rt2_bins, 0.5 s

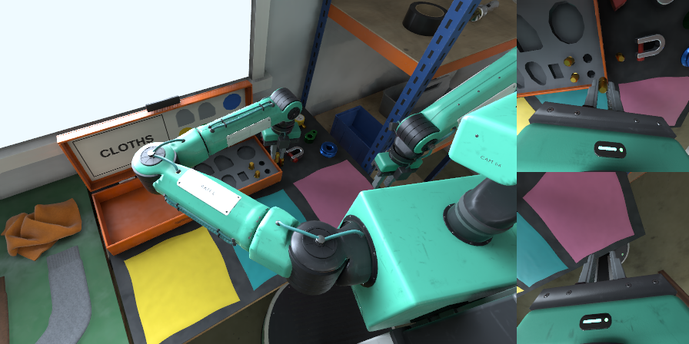R 300 -67 167, 0 0 -100, -1 -100 0, 27. L 493 199 117, -1 0 -100, 0 -100 0, 17. Base. Camera -92 422 842, 58 -16 -80, -19 -98 6

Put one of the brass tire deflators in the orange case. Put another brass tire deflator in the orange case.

0 128 128 128 128 128 128 192 151 157 107 128 128 128 222 128 128 128
